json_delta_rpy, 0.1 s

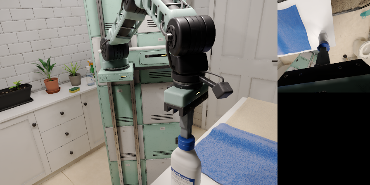R 832 98 229, 0 0 -100, 72 -70 0, 0. Camera 1227 -5 499, -93 -1 -38, 2 100 -6

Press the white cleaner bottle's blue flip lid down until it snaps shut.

{"arm": {"position": {"x": 0.2, "y": 0.0, "z": -1.0}}}
